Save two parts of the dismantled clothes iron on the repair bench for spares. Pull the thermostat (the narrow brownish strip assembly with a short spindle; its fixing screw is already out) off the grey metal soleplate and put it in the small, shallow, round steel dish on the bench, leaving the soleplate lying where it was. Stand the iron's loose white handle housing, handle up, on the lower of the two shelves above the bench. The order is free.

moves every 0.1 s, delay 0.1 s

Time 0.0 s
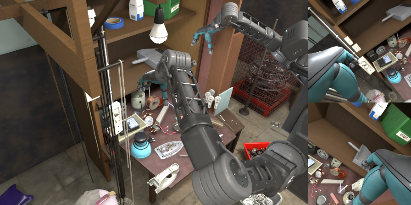C540 R562640529500600500436500577096t515488623i521606624m504606625r487607622e658634514 L503640432500600500564500423096t515512623i521394624m504394625r487393622e539616328

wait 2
Ri501500500r500489501
Ri502500500m501500500r500458494
Ri502500500m502500500r502437467
Rr503449447
Rr502478457
Rr501496479
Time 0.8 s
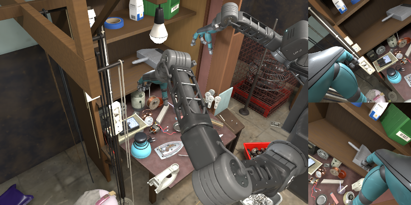C540 R562640529500600500436500577096t515488623i523605624m506606625r489543591e658634514 L503640432500600500564500423096t515512623i521394624m504394625r487393622e539616328

Rr500499493
Rt500501500i501499500m500499500r500500495 Lt500499500i500501500m500501500r500501500
R499505499 L501504500501500499500
R497512498i500498501 L501511500502500497500i500502501r500501500
R495525495500501500500t500505501i500496501m500495500 L502524501505500494500t500498501m500503500r500503500
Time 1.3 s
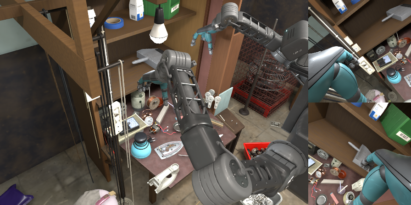C540 R561641528500600500436500577096t515489623i524604624m506605625r490540566e658635514 L504641432501600501564500423096t515511623i521396624m504395625r487394622e538617327

R493537491500502500500t500508502i500494501m500498500 L503538502507500491500t500497501i500502501m500501500r500501500
R492547489500502500500t500512503i500493502m500496501r500500498 L505548501509500490500t500494502i500503501r500504500
R491550488500502500500t500506500i500496500m500494500r501500500 L506552501509500489500t500489502i500506501m500501500r500506500
R491551487m500488500r500500501 L506553502509500490500t500496500i500504500m500505500r500505500
R491552487500502500500t500500499i500493499m501490500r500500501 L505553502508500490500t500498499i500503499r500504500
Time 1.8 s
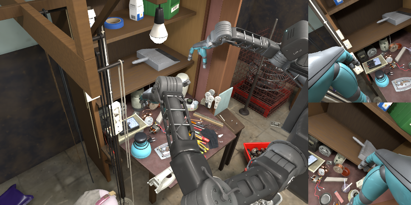C540 R557663523500600500438500579082t515500625i524596626m506598626r490540565e658646517 L507663434518597515564500423088t515502626i521401626m504397625r488400622e532639320

R491552488500502500500t500504500i500491500m501490500 L505552502507500491500t500500499i500502499m500505500r500504500
R490552489500502500500t500506500i500491500 L505552502506500493500t500498500i500504500m500505500r500504500
R489551490500502500500t500511500i500491500m500495500 L505552502505500495500t500496500i500505500m500505500r500504500e501567499
R489550490500502500500t500510500i500496500m500494500 L505552503503500496500t500496500i500505500m500505500r500504500e506554499
R489550490t500511500i500492500e491525496 L506552503502500497500t500496500i500504500m500505500r500505500e508538498
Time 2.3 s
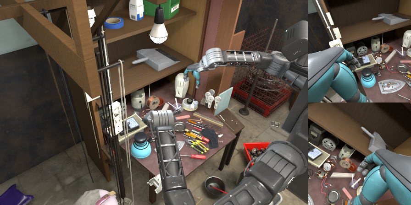C540 R552691517500600500441500581062t515508625i524584626m507586626r490540566e655657517 L510691435531592526564500423078t515499625i521407625m504405625r488406622e531673318

R489551489500502500500t500504500m500494500 L506551505t499500500i500501500m500501500r500506500
R490553489500502500500t500505500i500493500m500493500 L507553504499500501500t500495500i500504500m500501500
R490551490500502501500t500504499i500499499m500495499r500500499 L507552503498500503500t500496500i500505500m500505500r500504500
R489552490500502501500t500504500i500494500m500495500r500501500 L508553504497500504500m500505500
R489551488500502500500t500511500i500494500m500494500r500500501 L507553504496500505500t500497500i500503500m500505500r500502500
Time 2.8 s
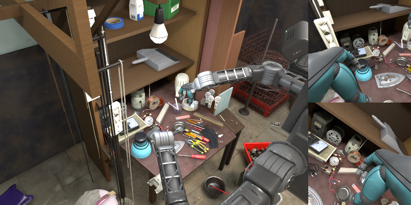C540 R547716512500600500444500583045t515516624i524576626m507577625r490540566e650668514 L513717437531592526564500423069t515495625i521413625m504409625r488413622e533681317

R488550487500502500500t500504500i500496500m500496500r500500501 L506552505494500507500t500499500m499500500
R489551488t500505499i500498499m500496499r500500499 L507551505493500508500t500493500i500505500m500501500
R490551490500502500500t500504500i500494500m500495500r500500499 L508549505493500510500t500497500i500502500m500501500
R491551490t500503500i500495500 L508549504492500511500t500492500i500505500m500504500
R490550489500502501500t500503500i500496500m500496500e487527478 L507549504491499511500t500502500i500498500m500502500
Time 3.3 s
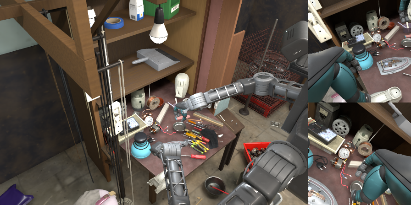C540 R540746506501600500447501585028t515526624i524568625m507569625r490540566e641682504 L517747440517598514564500423058t515489625i521418625m504414625r488415622e537699324

R489551489500502501500t500501500m500499500 L507548505491499511500i500497500
R490551490501502501500t500506499i500496499m500497499r500500499 L506540504492500510500
R491550490501502500500t500499500i500501500m499500500r500500501 L505528502494500507500
R492541491t500504499i500498499m500497499r500500499 L502515500497500504500
R493528493500501501500t500498500i500501500m500501500r500500501
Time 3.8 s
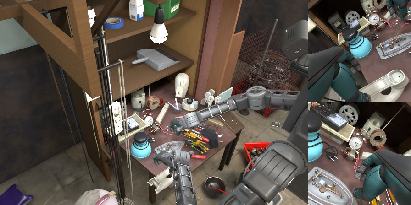C540 R535773500501600500450500587021t515529624i524565625m506566625r490540566e633695489 L520768441501600500565500424060t515491625i521415625m504415625r488415622e542711331

R495515497t500505499i500498500m500498499r500500499
Rt501510498i499496500m500496499r500500497
Rt501514496i499494498m500494498
Rt501510497i499495498m500495498r500500497
R500500500t499491503i501504501m500504502r500500503 Li500501500r500501500
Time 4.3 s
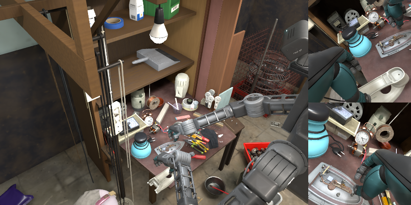C540 R534779499500600500451500587005t516540621i523560624m506560623r490540563e631696485 L519768441500600500564500424061t515491625i521415625m504415625r488415622e542711331

R500504500 L499504499
R500509501 L498511499t500499500m500501500
R499517502 L497520498t500497500i500502500r500501500
R499524502500499500500 L497527497t500491500i500505500m500503500r500503500
R499524501t500499500 L498529497t500498500i500502500m500501500
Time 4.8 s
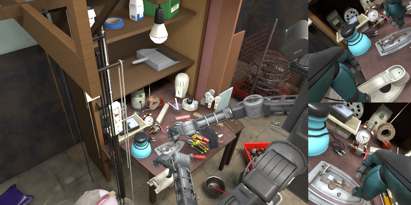C540 R534784500500600500450500587020t515529625i524565625m506565625r490540566e629699480 L518774440500600500564500423058t515489625i521417625m504416625r488416622e544713331

R500520500 L500527499t500493499i500505500m500504500r500503500
R500515500 L500520500t500502500i501500500m500502500
R499511500 L500514501i501500500
R499506500 L499508500t500503500i500499500
hold
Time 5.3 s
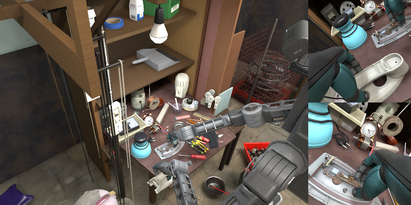C540 R533792500500600500450500586019t515529625i524563625m506563624r490540566e626702470 L518786440500600500564500423052t515486625i522420625m504419625r488419622e547717333

Ri500502501
hold
Rt500502500i500502501 Lt500499500i500501500m500501500r500501500
Rt500506500i500497501m500497502 Lt500495500i500505500m500505500r500505500
Ri500496500m500497501
Rt500506500i500495500m500497501 Lt500495500i500505500m500505500r500505500
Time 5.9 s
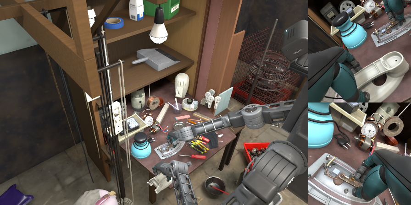C540 R533793499500600500450499586016t515531625i523562625m506562624r490540566e626702470 L518786440500600500564500424049t515485624i521422625m504421625r488421622e547717333

R501502500t500499500i500494500m500496501 L501500500t500496500i500505500m500505500r500505500
Ri500497500 Lt500496500i500505500m500505500r500505500
Ri500500499m500496501 Lt500496500i500505500m500505500r500505500
Rm500495500 Lt500496500i500505500m500505500r500505500
Rt500507498i500496499m500498498 Lt500496500i500505500m500505500r500505500
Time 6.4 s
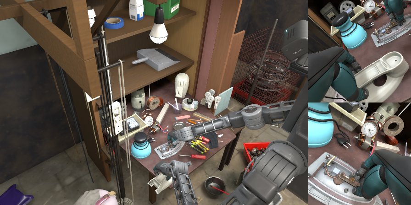C540 R533793499500600500450500586009t515532625i524557625m506554626r490540566e626702469 L518786440500600500564500424033t515478624i521431625m504430625r488429622e547717333

Rt501512497i499493499m500497498r500500498 Lt500496500i500505500m500505500r500505500
Rt501510497i499494499m500499498r500500497 Lt500501500i500505500m500505500r500500499
R500498500t501505499 L500497500i500505500m500505500r500499500
R501497499t501503499r500500497 L500492500t499498500i500501500m500501500r500501500
R501492499r500500497 L500485500t500489498i500502499m500501499r500501500
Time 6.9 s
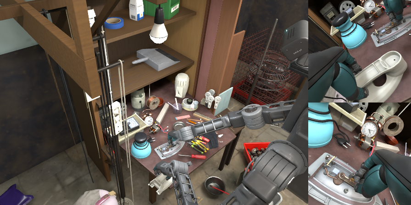C540 R533793500500600500450500587000t515540623i523554625m506551623r490540563e626702470 L518786440500600500564500423028t516479625i521437626m504436626r488431621e547717333

R500487500t500503499 L499478500t501482496i500504498m500502498r500502499
R500480503t500503499i500498499m500499500r500500497 L498471501t501481496i500508498m500504498r500503499
R500473505500499500500t499499502i501498501m500499502r500500505 L497467504t501484496i499508497m500505498
R505475515500496500500r500500506 L495465507i499509497m500506498
R512485529500494500500t500500502 L493466509t500485496
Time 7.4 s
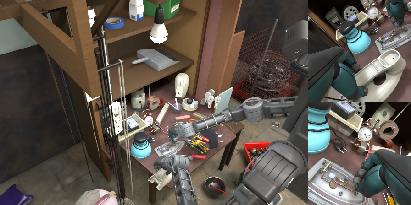C540 R533783501499600500449499586000t515540624i524552625m506551625r490540562e631697485 L517771441500600500564500424023t516474624i521437625m504435625r487432621e542712332

R518494540500492499500t500504500e524497533 L492467510
R519499545499490499500t501506498i499497499m500497498 L491468510
R518501547499490500500t501512496i498494498m500494497r500500497 L492471509
R518501547500490500500t502515494i498492497m499492496 L493476508
R518501545500490500500r500500497 L496485506
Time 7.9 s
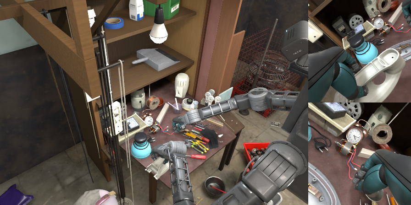C540 R542780523500600500435500576000t515542624i524550625m506550625r490541564e643695500 L513755445500600500564500423023t516474624i521437625m503435625r487433621e538709336

R518501543500491500500i498493497r500500497
R515501535500493500500r500500497
R510501524500495501500m500494497r500500497
R504500512r500501497
R501500504500499500500r500501497 Lt498485496
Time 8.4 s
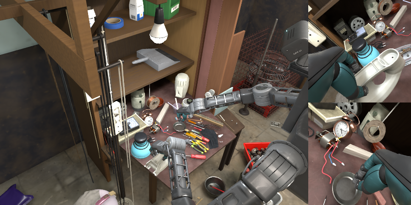C540 R550781541500600500426500567000t515543624i524549625m505549625r490541560e649694505 L512752447500600500564500424023t516474624i521437625m503435625r487433621e537709337

hold
Rr500501498
hold
Rr500501499 L499494501
L498486502
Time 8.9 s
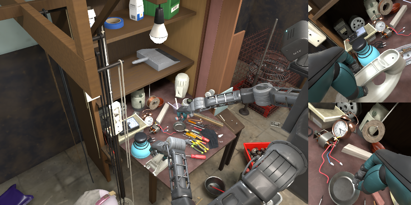C540 R550781542500600500425500567000t515543624i524549625m506549625r490542556e648694505 L512752446500600500564500424023t515474624i520437625m503435625r487433621e537709337

L497473506
L497459511
R499500497500501500500t501510496i498495498m500495498r500501499 L497450514
R497500492500502500500t501513495i498494497m500494497 L496446515
R492499480500504500500t501510496i498495498m500496497r500500501 L497448518
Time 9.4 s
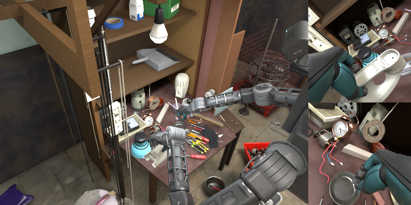C540 R550781541500600501426500567000t515543624i524550625m506549625r490543555e648694505 L511733451500600500564500424023t515474624i520437625m503435625r487433621e532706345

R487498468500507500500t501505498i499498499m500499498r500498505 L499452523
R483498460500508500500t500494500i500508500m500509500r500497509 L503457530
R482500457500509500500t500493501i501509501m500507501r500499507 L506462536
R482500455500510500500t500489501i501511501m500511501r500499505 L509468542
R482499453500510500500t500495501i500504501m500504501r500499503 L512474546
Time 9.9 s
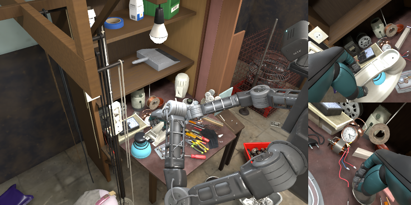C540 R542780522500600500436500577004t515538624i524557626m506556625r490541564e641695498 L512710467500600500564500424023t515474624i520437625m503435625r487433621e527703370

R483498455500509500500t500493500i499505499m500506500r500499502 L513478548
R484499458500508500500t500498500i499501499m500501500 L513481549
R487499467500507499500t500496500i500504500m500504500 L513482549
R492499477500505499500i500503500 L514482548
R496499489500503500500 L512485539e509481536
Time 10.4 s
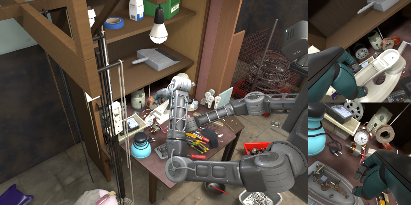C540 R535780502500600500448500585016t515531624i524562625m506562625r490540566e632696487 L518700490500600500564499424023t515474624i520437625m503435625r487433621e530698393

R499499497 L508491528
R500500499 L504496515
hold
L500499500
hold
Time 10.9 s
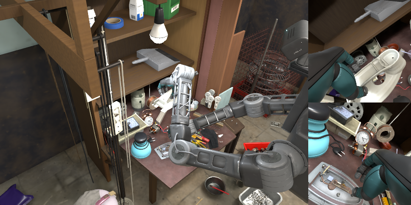C540 R534780499500600500450500587020t515529625i524565625m506565625r490540566e631696485 L522695503500600500564500424023t515474624i520437625m503435625r487433621e533692405

Rt500501500i500499500m500499500
R499504501
R498510501t500502500m500498500
R498518500t500504499m500498499
R499524501t501508498i500497499m500496498r500500498
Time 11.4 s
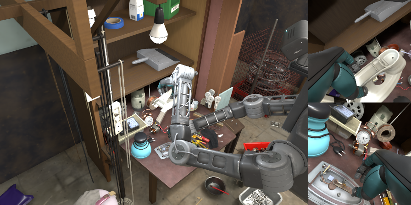C540 R533781499500600500450500586018t515530625i524564625m506563625r490540566e630697483 L522695503500600500564500424023t515474624i520437625m503435625r487433621e533692405

R499524501t500499500i500498500m500499500r500501500
R500518501t500498501m500501501r500500501
R500512501r500500501 Li500507498m501506498
R500509501
R499506500
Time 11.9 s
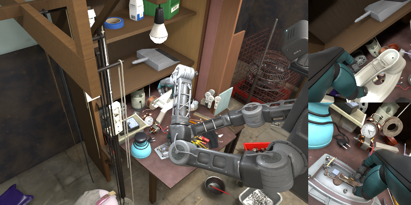C540 R533792500500600500450500586016t515532625i524562625m506562625r490540566e626701470 L522695503500600500564500424023t515474624i521437625m504435625r487433621e533692405

hold
hold
Ri500502501m500503502
Rm500504502
R502503499i501502501
R503503498i501503501m501505502
